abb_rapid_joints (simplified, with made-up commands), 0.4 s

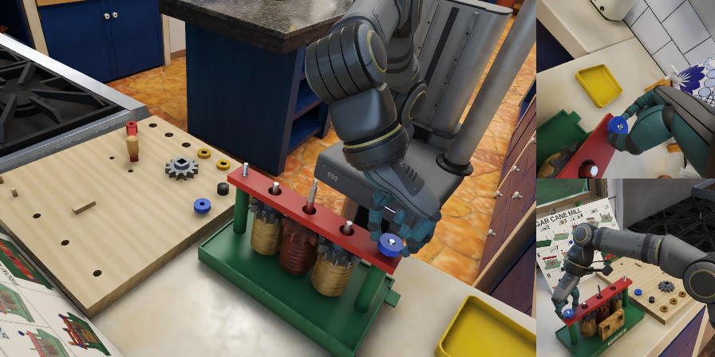R joints 5 34 28 66 22 78 -86, 501 204 165, 2 1 -100, -16 99 1, 13, tips 14 22 104, 13 58 105, 5 37 53. Torso joints 532. Base. Camera 846 267 471, -63 -48 -61, -67 74 11
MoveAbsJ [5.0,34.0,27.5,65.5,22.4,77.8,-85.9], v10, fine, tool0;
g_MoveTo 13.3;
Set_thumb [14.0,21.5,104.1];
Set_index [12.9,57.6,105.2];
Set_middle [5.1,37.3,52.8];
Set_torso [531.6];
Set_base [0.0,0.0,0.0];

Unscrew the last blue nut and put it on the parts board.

MoveAbsJ [2.8,40.2,28.5,56.2,19.4,87.1,-91.2], v100, fine, tool0;
g_MoveTo 0.0;
Set_thumb [13.7,34.1,100.7];
Set_index [14.7,44.3,101.6];
Set_middle [5.0,36.8,53.5];
Set_base [0.2,0.0,0.0];
